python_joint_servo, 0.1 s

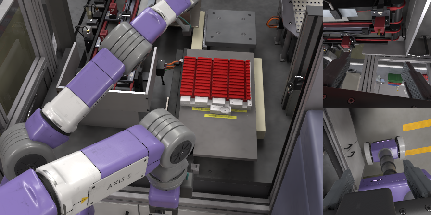R joints -42 25 0 94 -15 76 48, 360 50 332, 0 0 -100, 0 -100 0, 94. L joints 32 47 -56 51 -9 82 101, 199 703 225, -62 16 -77, -26 -97 1, 94. Torso joints 381. Camera 414 -340 1061, -10 66 -74, 99 12 -2
right.servo_j([-0.731, 0.430, 0.007, 1.638, -0.268, 1.323, 0.837])
right.gripper.move(0.094)
left.servo_j([0.554, 0.823, -0.971, 0.892, -0.159, 1.437, 1.757])
left.gripper.move(0.094)
torso.move(0.381)

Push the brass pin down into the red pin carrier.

finish()
